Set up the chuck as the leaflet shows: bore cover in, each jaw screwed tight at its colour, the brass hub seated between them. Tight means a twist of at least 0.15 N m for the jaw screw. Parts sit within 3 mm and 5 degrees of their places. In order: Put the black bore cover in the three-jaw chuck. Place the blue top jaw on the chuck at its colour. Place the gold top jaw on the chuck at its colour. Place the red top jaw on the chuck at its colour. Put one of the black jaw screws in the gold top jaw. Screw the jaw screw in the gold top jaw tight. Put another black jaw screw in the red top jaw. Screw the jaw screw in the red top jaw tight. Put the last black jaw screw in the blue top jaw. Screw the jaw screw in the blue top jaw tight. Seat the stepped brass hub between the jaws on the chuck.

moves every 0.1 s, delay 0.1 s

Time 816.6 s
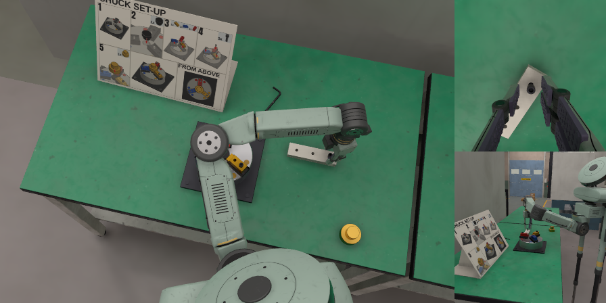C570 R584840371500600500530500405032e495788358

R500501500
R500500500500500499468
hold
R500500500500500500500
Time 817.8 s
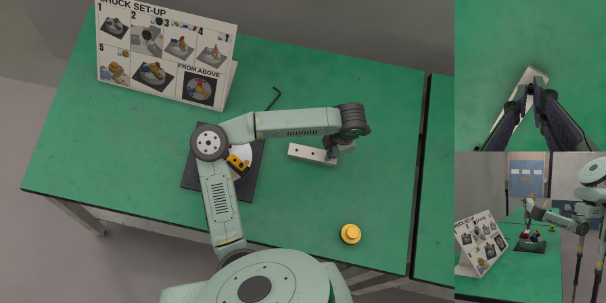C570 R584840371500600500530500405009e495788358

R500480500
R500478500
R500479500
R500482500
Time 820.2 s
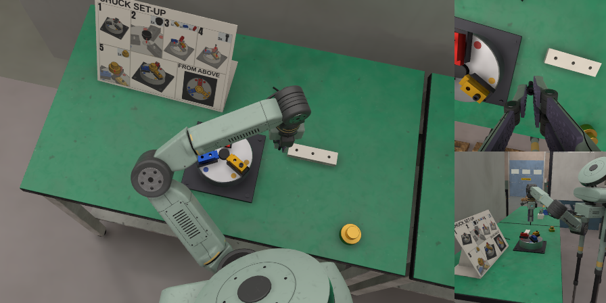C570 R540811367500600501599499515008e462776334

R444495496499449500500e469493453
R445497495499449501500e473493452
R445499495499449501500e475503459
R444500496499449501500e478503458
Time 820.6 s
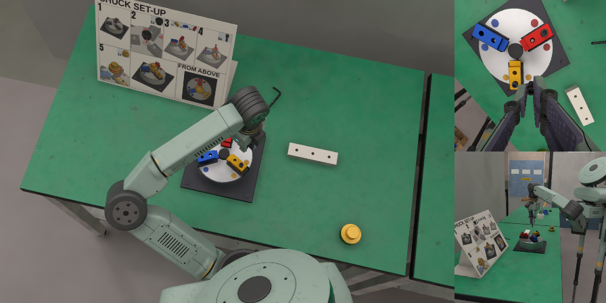C570 R516809365501600500561499579008e448774315

R443501496499448500500e484496453
R447503495500450501500e487499458
R462512496500457501500e488509474
R476521499500466501500e492508483
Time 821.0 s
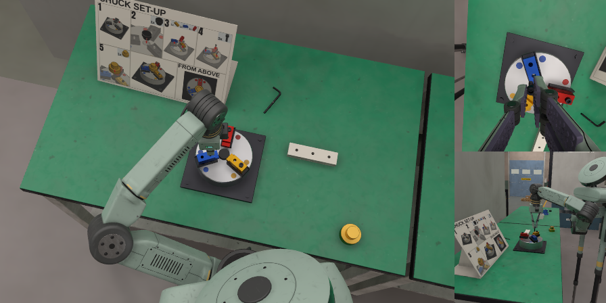C570 R493810363501600500491500600008e440775296

R488516500500480501500
R497505500500493500500
R501500500500499500500
hold
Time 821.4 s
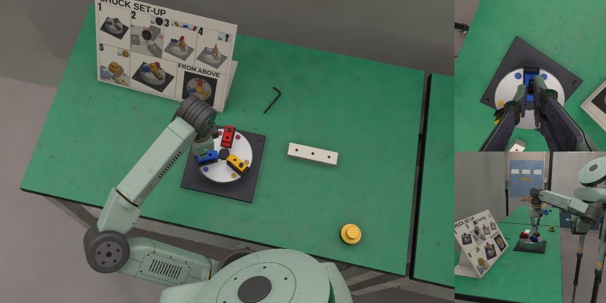C570 R489815363500600500466500594008e438777291

R500500500500500500500
R500499500500494500500
R500499501500487500500e500499501
R500499501500484500500
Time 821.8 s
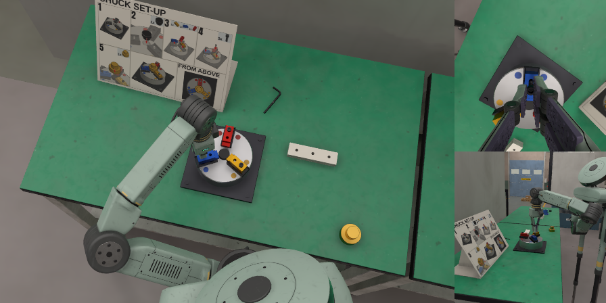C570 R489815363500600500461500592008e438776291

R500500500500486500500e499503502
R500501500500491500500
R500503500
R500505500
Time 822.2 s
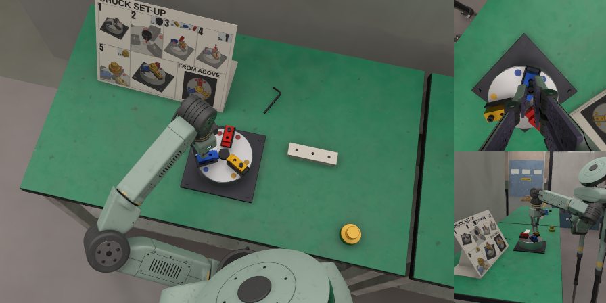C570 R489816363500600500446500584008e438777291

R500507500
R500510500
R500513500
R500513500e496508501
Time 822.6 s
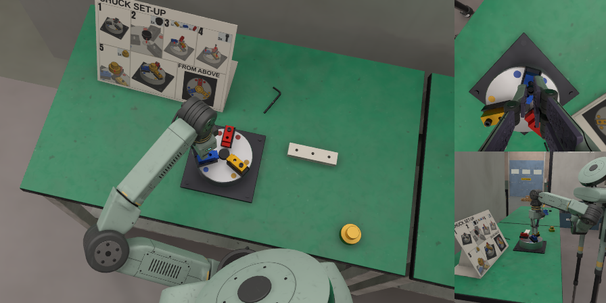C570 R489819363500600500446500584008e438778291

R500510500
hold
R500502500
hold
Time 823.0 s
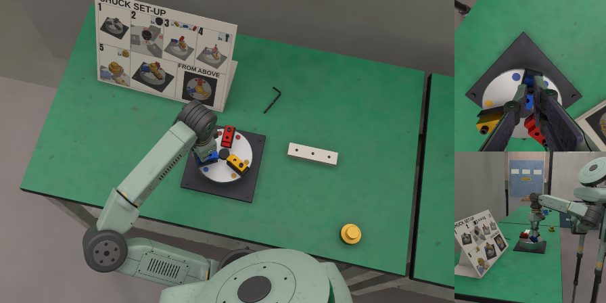C570 R489823363500600500446500584008e436780292

hold
R500501500500524500500
R500501500500549500500
R500501500500559500500e493521511
R500501500500560500500e496512506
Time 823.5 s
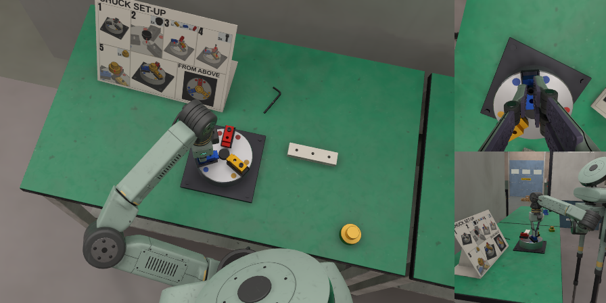C570 R489823363500600500488500599008e435785294

R500501500500561500500e498506503
R499501500500561500500e500501500
R500501501500561500500e500500500
R500501501500560500500e499503501
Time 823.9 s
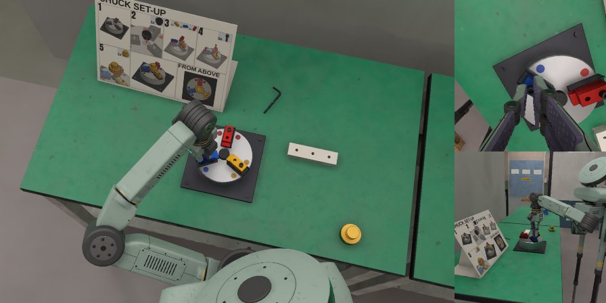C570 R488823363500600500570500572008e434788296

R500501501500561500500e500501501
R500501501500561500500e500500500
R500501501500560500500e500498498
R500501501500560500500e500500500
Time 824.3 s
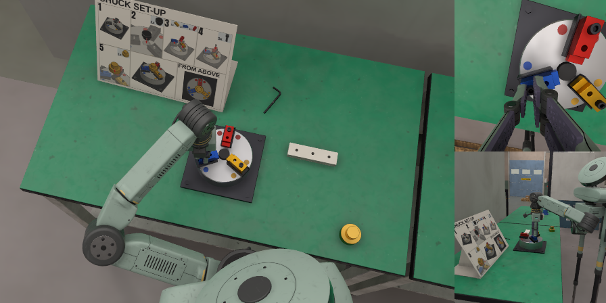C570 R488823363500600500600500490008e434788296

R500501501500560500500e500499499
R500501501500559500500e500499500
R501501501500561500500e500502502
R501501501500560500500e500502502
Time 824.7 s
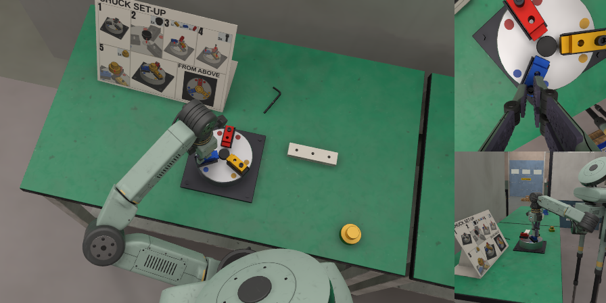C570 R489823363500600500556500417008e434788296

R501501501500561500500e500500500
R501500500500560500500e500501501
R501500500500560500500e499503502
R501500500500560500500e500499500
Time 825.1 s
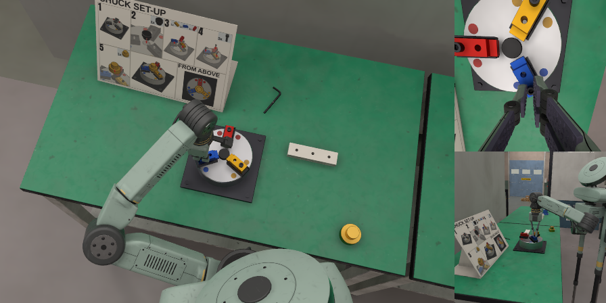C570 R489823363500600500471500404008e434788297

R501500500500561500500e501498500
R501500500500561500500e501498499
R500500500500561500500e500500500
R500500500500556500515e499503502
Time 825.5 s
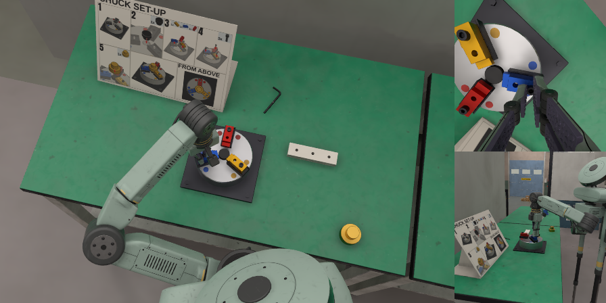C570 R489823363500600500407500463008e434788297

R500500500500535500513e500502502
R500501500500514500500
R500500500
R500500500500496500500
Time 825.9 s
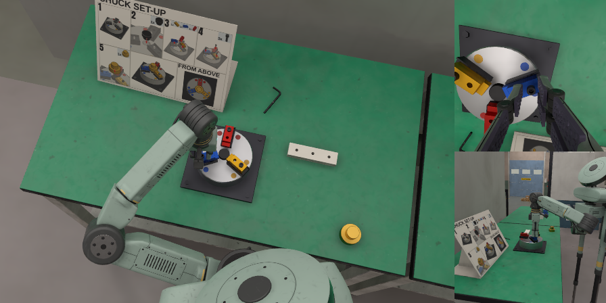C570 R489823363500600500400500506022e434789297

R500500500500475500500
R500500500500453500500e507475486
R500499500500442500500
R499500501500440500500e506483491
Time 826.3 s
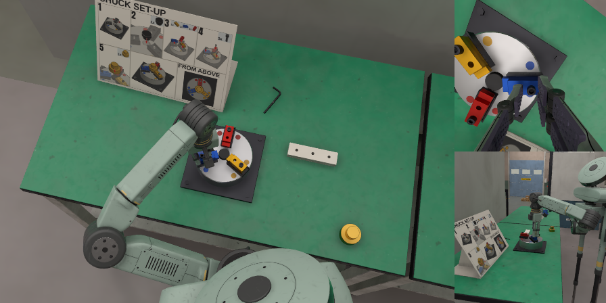C570 R489823363500600500408500461022e435784294

R499500501500439500500e501498499
R499500501500439500500e499503501
R500500500500439500500e501498498
R500500500500439500500e500498498
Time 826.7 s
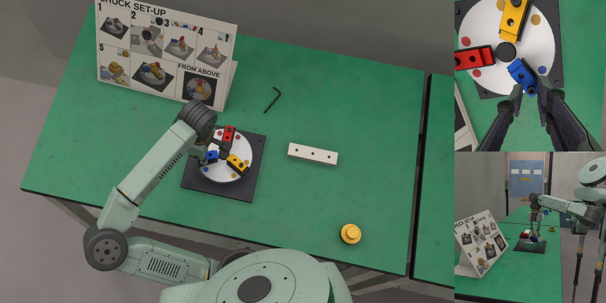C570 R489823364500600500474500403022e437780292

R499500500500441500500e498502500
R499500500500440500500e498503500
R500500499500441500500e501498497
R500500499500439500500e501498498
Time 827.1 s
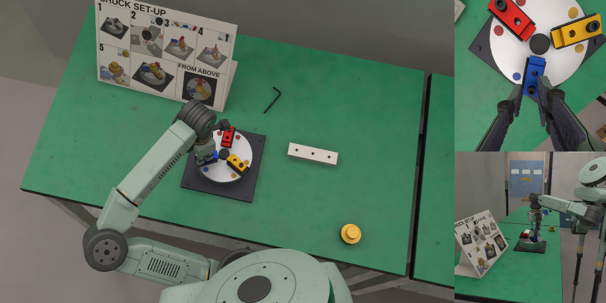C570 R488823363500600500558500418022e436780292

R499500499500440500500e499502500
R500500500500440500500e499502501
R500500500500439500500e501497498
R500500499500439500500e501497498
